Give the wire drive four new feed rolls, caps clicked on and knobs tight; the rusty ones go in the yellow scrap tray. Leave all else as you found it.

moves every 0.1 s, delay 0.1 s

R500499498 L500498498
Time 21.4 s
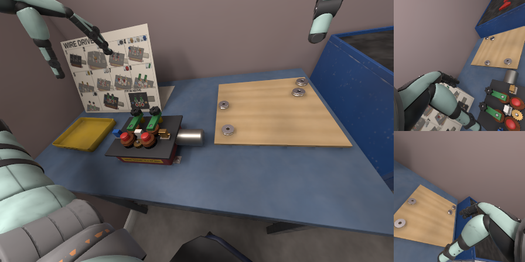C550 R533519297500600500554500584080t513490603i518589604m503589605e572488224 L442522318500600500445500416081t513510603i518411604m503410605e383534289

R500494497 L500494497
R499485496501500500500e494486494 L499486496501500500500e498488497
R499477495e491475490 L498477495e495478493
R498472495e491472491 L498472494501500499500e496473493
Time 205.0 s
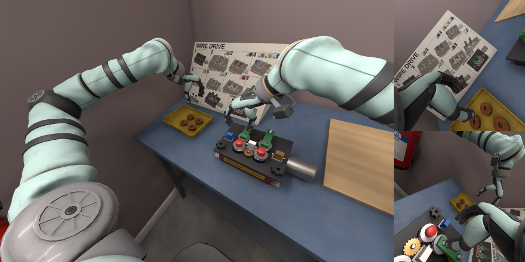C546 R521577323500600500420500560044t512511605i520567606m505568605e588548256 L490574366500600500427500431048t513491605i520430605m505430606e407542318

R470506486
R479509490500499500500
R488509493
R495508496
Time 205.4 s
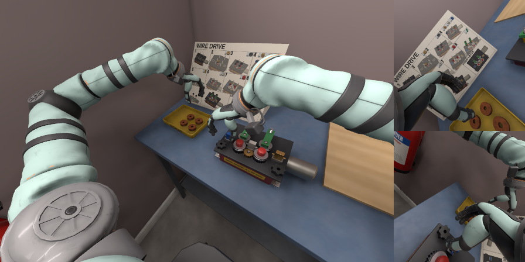C546 R510580318501600500420501560044t512511605i520568606m505568605e584548259 L490574366500600500427500431048t513491605i520430605m505430606e407542318

R499506498
hold
hold
hold
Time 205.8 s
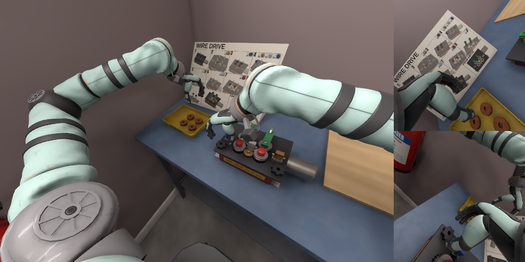C546 R509583317500600500420500559044t512511605i520568606m505568605e584550259 L490574366500600501427500431048t513491605i520430605m505430606e407542318

R501499499
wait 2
R500498498
hold
R500499498
R501503499501500501500
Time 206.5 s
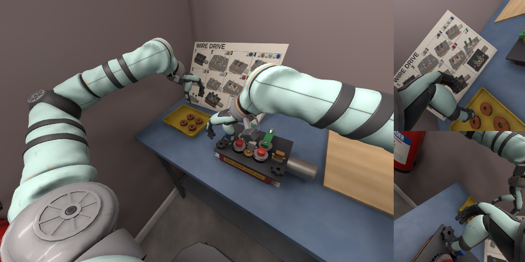C546 R509583317500600500420500559044t512511605i520568606m505568605e584550259 L490574366500600500427500431048t513491605i520430605m505430606e407542318

R501507499
R501511499
R500512499
R500510498
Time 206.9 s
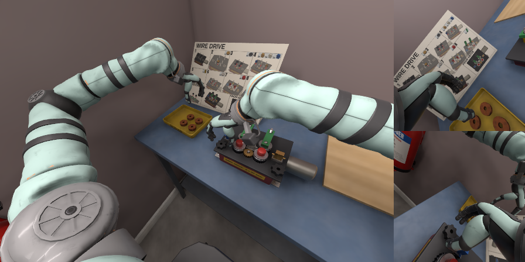C546 R509586318500600500420499559044t512511605i520568606m505568605e585553259 L490574366500600500427500431048t513491605i520430605m505430606e407542318

R500507498
R500503499
hold
hold
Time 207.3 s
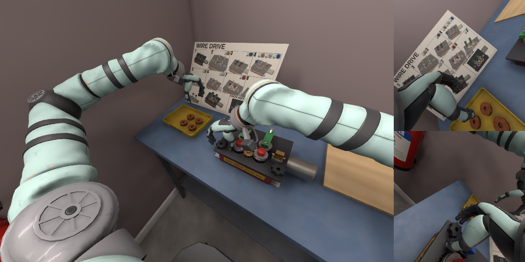C546 R509590318500600501420499560044t512511605i520568606m505568605e585555259 L490574366500600500427500431048t513491605i520430605m505430606e407542318

hold
Rt501506500i500495500m500495500
hold
Rt501506500i500495500m500495500
Rt500506500i500494500m500495500
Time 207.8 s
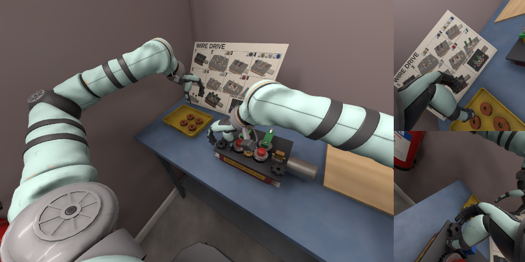C546 R509590318500600501420499559035t513516605i520563606m505564605e585555259 L490574366500600500427500431048t513491605i520430605m505430606e407542318

Ri500494500m500495500
Rt500505500i500494500m500495500
Rt500506500i500494500m500495500
Rt500501500i500499500m500497500
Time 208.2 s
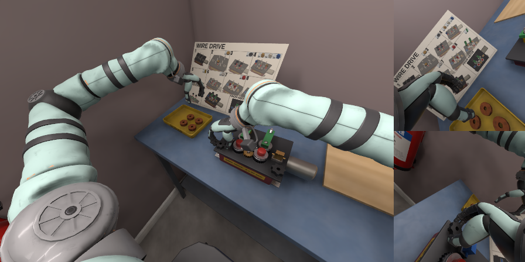C546 R509590318500600501420499559025t513520605i520558606m505559606e585555259 L490574366500600500427500431048t513491605i520430605m505430606e407542318

R500497498t500509498i500496499m500497499
R501494498t501517495i499492497m500494497
R501491498t502523492i499489496m500491496
R500487498t502521493m500490496
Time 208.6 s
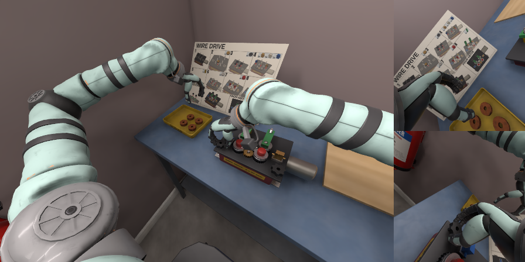C546 R509589318500600501420499559023t512522605i520557605m505558605e585555259 L490574366500600500427500431048t513491605i520430605m505430606e407542318

R500483499t503521493i498488497m500489496
R500480499
R505478501500498500500
R515478506500495500500t502518494i498489497m499491497
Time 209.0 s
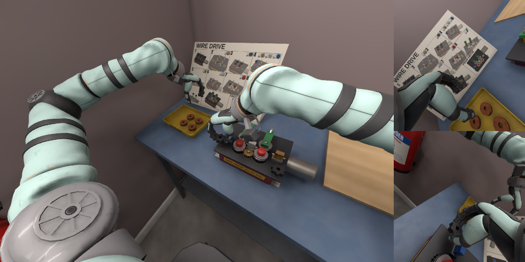C546 R509582318500600501419499559022t513522605i521557606m506558605e584550259 L490574366500600501427500431048t513491605i520430605m505430606e407542318

R527479513500492500500t502515496i498491498m499492498
R539482519500489500500t502516495i498490497m500492497
R543487521500487500500t502518495i498489497m500491497
R539493519500487499500t502520493i498488496m500490496
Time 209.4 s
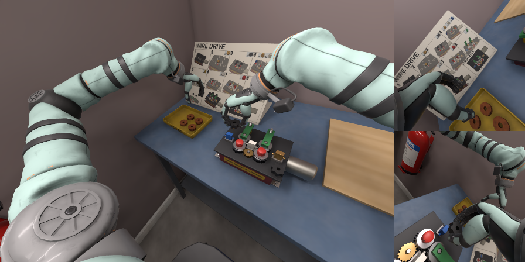C546 R523574325499600500412499547022t513522605i520557606m505557605e585549258 L490574366500600501427500431048t513491605i520430605m505430606e407542318

R530499515500488499500t502522493
R520504509500491499500
R512507504501495499500
R505506501
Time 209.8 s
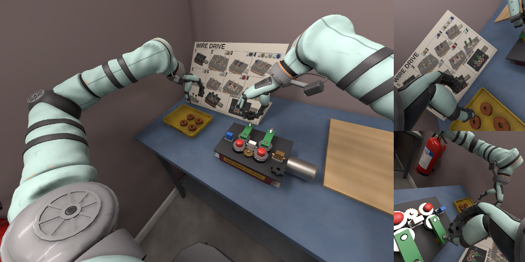C546 R534574331500600500405500532022t513522605i520556605m505557605e582550260 L490574366500600500427500431048t513491605i520430605m505430606e407542318

R501504499
hold
hold
hold
hold
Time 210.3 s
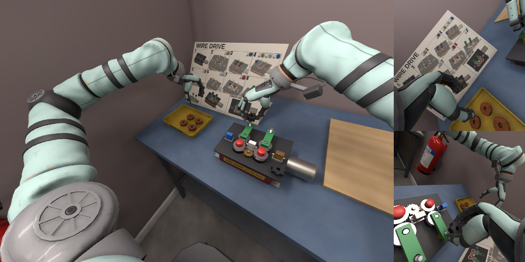C546 R535576332500600500405500532022t513522605i520556605m505557605e582551260 L490574366500600500427500431048t513491605i520430605m505430606e407542318

hold
R501499497
R501501496499500500500
R501503496
R500505497
R500505498
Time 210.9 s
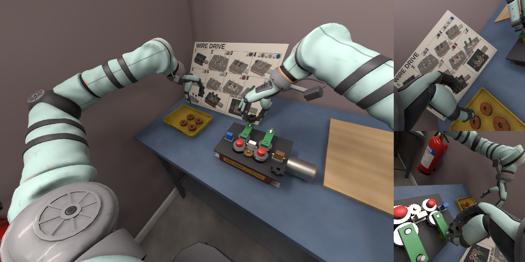C546 R535578331500600499405501532022t513522605i520556605m505557605e582552260 L490574366500600500427500431048t513491605i520430605m505430606e407542318

R500504498
hold
Rt503519494i498490497m500492497
Rt503516496i499491498m500493498
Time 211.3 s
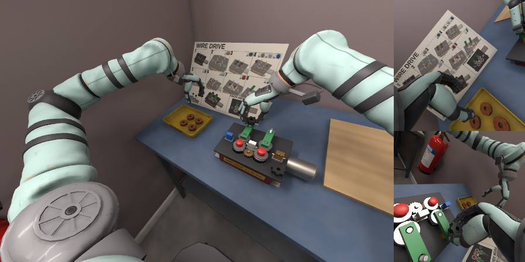C546 R535580331500600499405500532022t512522605i520556605m505557605e582553260 L490574366500600500427500431048t513491605i520430605m505430606e407542318

hold
R501499498
R500502498
R500504498500504500500
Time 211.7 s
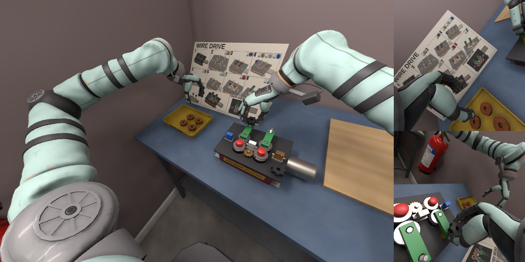C546 R535580331500600499405500532022t513522605i521556606m505557605e582553260 L490574366500600500427500431048t513491605i520430605m505430606e407542318

R501503498500522500500
R501500498500542500500t504518495i498490497m500491497
R501500497501552500500t504520494i498489497
R501500498501554500500t504522492i497488496m500490496
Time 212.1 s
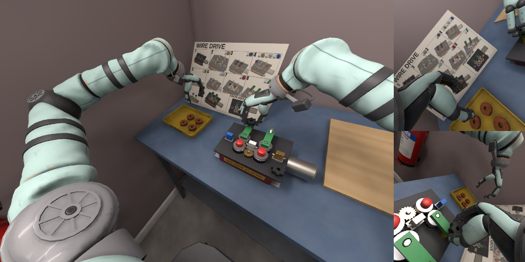C546 R535581331501600499421501561022t512522605i521556606m505557605e589553256 L490574366500600500427500431048t513491605i520430605m505430606e407542318

R501500498500553500500t504521493
R501500498500553500500
R501500498501553500500
R501499498501550500500
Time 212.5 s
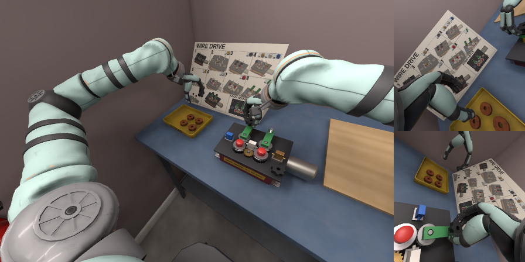C546 R535581331500600499480501598021t513523605i520557606m505558605e589539254 L490574366500600500427500431048t513491605i520430605m505430606e407542318

R501499498501532500500
hold
R502499498500502499500
hold
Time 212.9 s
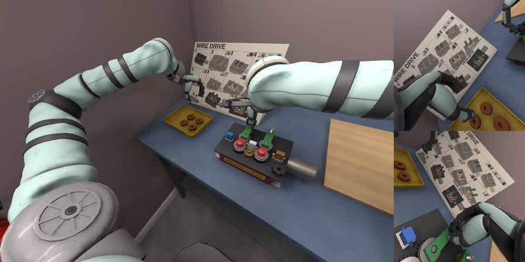C546 R536581331499600500536500593021t514523605i520557606m505557605e582530257 L490574366500600500427500431048t513491605i520430605m505430606e408542318

Rt501516495i499489497m500493498
Rt500505499i500496499m500498499
Rt499500500i500501500m500501500
Rt500499500i499502500m500502500
Rt500498500i499502500m500502500
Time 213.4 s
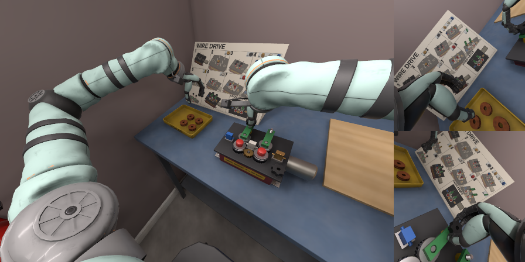C546 R536581331500600500537500593024t515521605i521559606m505558605e581530257 L490574366500600501427500431048t513491605i520430605m505430606e408542318

Rt500498500i499502500m500502500
Rt499494500i500505500m500505500
Rt499489499i500510499m500511500
Rt498485499i500514499m500515500
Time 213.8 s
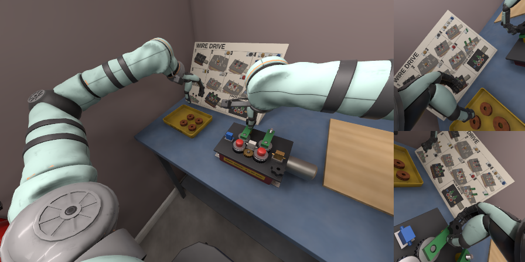C546 R536582331500600500537500593032t514517605i520563606m505562605e581530257 L490574366500600500427500431048t513491605i520430605m505430606e407542318

Rt499487500i500511500
Rt499492500
hold
R501498499m501501500
R502498505
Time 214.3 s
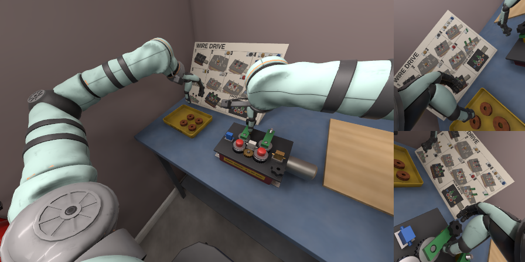C546 R536581331500600500537500593059t513503604i520576606m505576605e581530257 L490574366500600501427500431048t513491605i520430605m505430606e407542318

R503497511
R499498516
R496499519
R499499519
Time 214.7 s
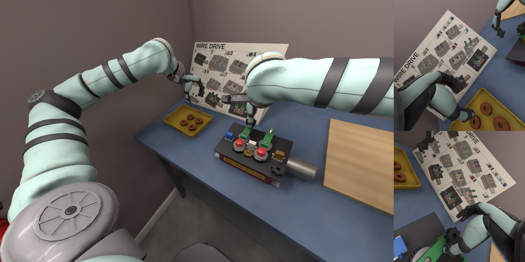C546 R536581335500600500537500593060t513503604i520576606m506576605e578532259 L490574366500600501427500431048t513491605i520430605m505430606e407542318

R506498517t501505501
R514499512t498507501
R519499504t495508500
R519499493t491507500
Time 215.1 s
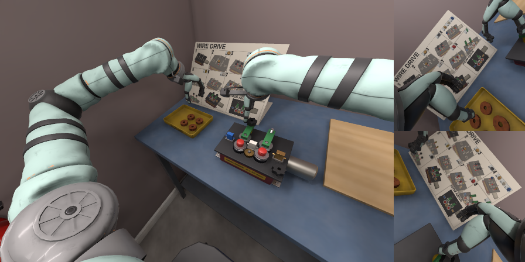C546 R538581344500600499537501593064t520499604i520576606m506576605e575535261 L490574367500600500427500431048t513491605i520430605m505430606e408542318

R515499485t489504500
R506499480t487497500e512494493
R496499480500499500500t491493499
R487499485t495491499
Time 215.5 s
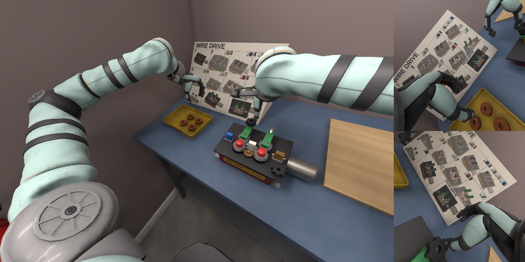C546 R542581340500600500537500593051t511512605i520576606m506576605e580533258 L490574366500600500427500431048t513491605i520430605m505430606e407542318

R483499493t499492499
R484499503t503494500
R488499511t507496501
R496498515t510500501
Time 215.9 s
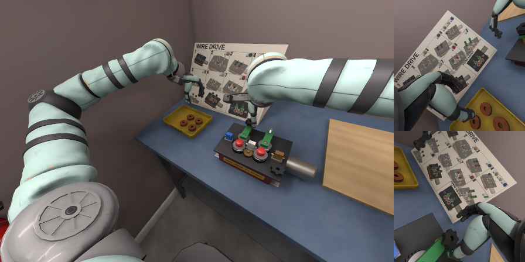C545 R538582337500600500537500593061t503502603i520576606m506576605e578532259 L490574367500600501427500431048t513491605i520430605m505430606e407542319

R504498517t512505502
R513499514t506510501
R520500506t500511501
R520499494t495511500
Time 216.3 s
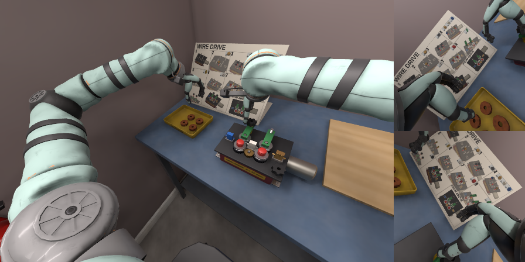C546 R538582344500600499537501593067t519496604i520576606m506576605e575535262 L490574367500600500427500431048t513491605i520430605m505430606e408542319

R516498485t490508500
R507499480t487501500
R497500479t488493500
R487499485t492487500
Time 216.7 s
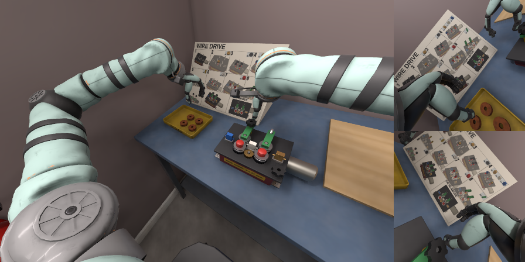C546 R543582340500600500538500593046t516516604i520576606m506576605e580534258 L490574366500600500427500431048t513491605i520430605m505430606e407542318

R481499493t497485500
R482499502t502487500
R487498510t507492501
R496498515t511497501
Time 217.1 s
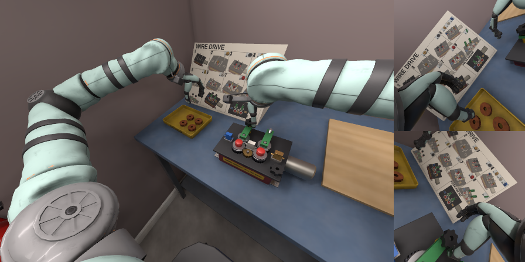C545 R537582338500600500537500593063t502500603i520576606m506576605e578533259 L490574367500600501427500431048t513491605i520430605m505430606e407542319

R504499517t512503502
R513499513t507508501
R519499505t501511501
R519499495t496512501
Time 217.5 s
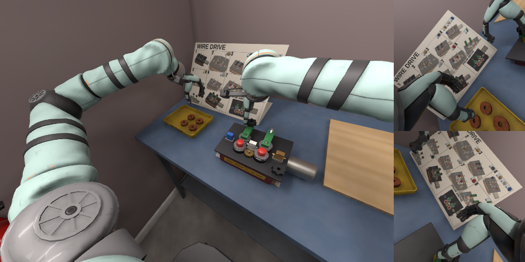C546 R537582344500600499537501593069t519493604i520576606m506576605e575535262 L490574367500600500427500431048t513491605i520430605m505430606e408542319

R516499486t493510501
R509499481t488506501
R501500480t483498501
R492500482t481488502
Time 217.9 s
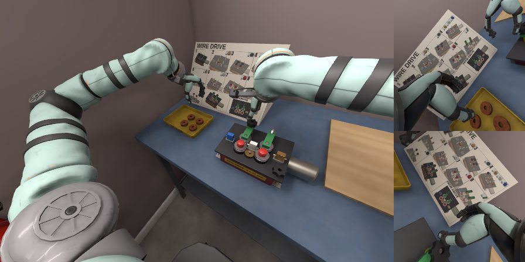C546 R542582340499600500538500592046t531517603i520576606m506576605e580534258 L491574366500600500427500431048t513491605i520430605m505430606e408542318

R484501483t482477502
R483501480t479469501
R486501477t483458500
R490500480t487447500
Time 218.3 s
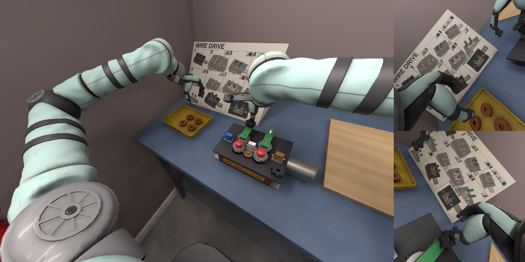C546 R537581335500600500538500593025t513538599i520576606m506576605e579531256 L490574366500600500427500431048t513491605i520430605m505430606e406541317

Rt493441497
Rt509479498
Rt513507503
R502501502t513517505
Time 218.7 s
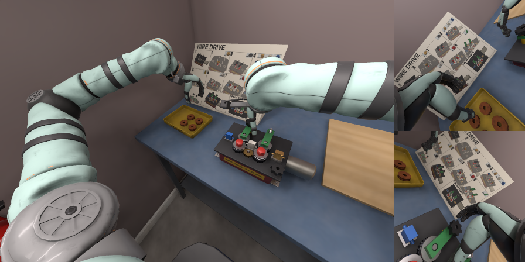C545 R535582332500600500537500593078t499485599i520576606m506576605e581531258 L490574367500600501427501431048t513491605i520430605m505430606e408542319

Rt508515503
hold
hold
hold
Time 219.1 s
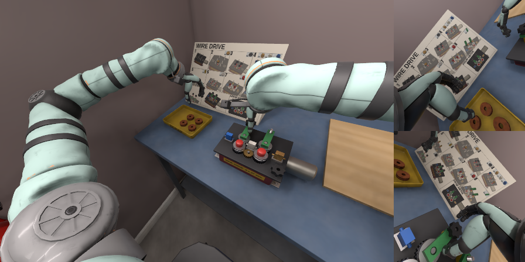C546 R535582332500600500537500593061t512502604i520576606m506576605e580531257 L490574366500600500427500431048t513491605i520430605m505430606e407542318

hold
hold
R500499499
hold
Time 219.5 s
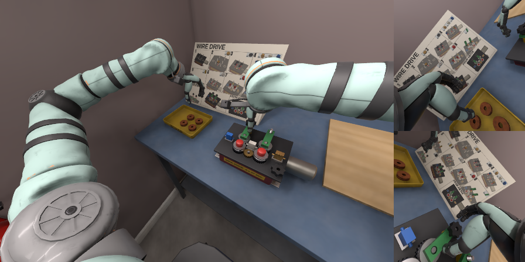C546 R535582332500600500537500593060t513503604i520576606m506576605e581531257 L490574367500600500427500431048t513491605i520430605m505430606e407542318

hold
R516498506
R528499514
R511499512
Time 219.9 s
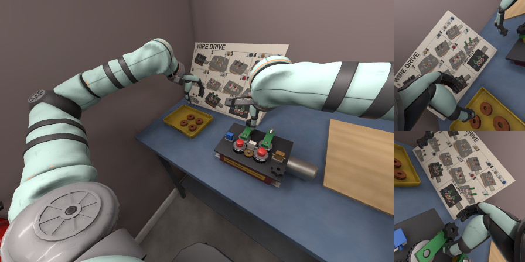C546 R540582334500600500537500593060t513503604i520576606m506576605e582532257 L490574367500600501427500431048t513491605i520430605m505430606e408542318

R487498508
R474497509
R473497508t507502501
R488498494t513506502e496495500
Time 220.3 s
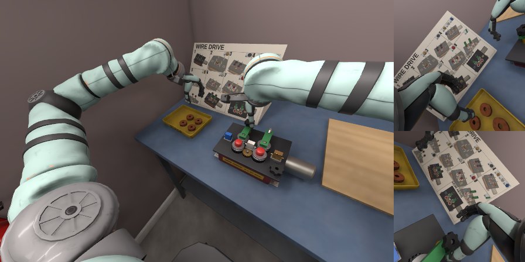C545 R535582339500600499536501593066t504497603i520576606m506576605e576534261 L490574367500600501427500431048t513491605i520430605m505430606e407542319

R509500481t509507501
R526499486t502502500
R530497500t499500500
R509497506t497499500
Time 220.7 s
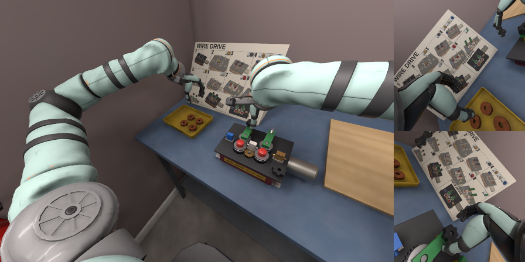C546 R540582335500600500537500593060t515503604i520576606m506576605e581532257 L490574366500600500427500431048t513491605i520430605m505430606e408542318

R485499508
R473499510
R473499508t506503501
R489498491501501500500t511508502
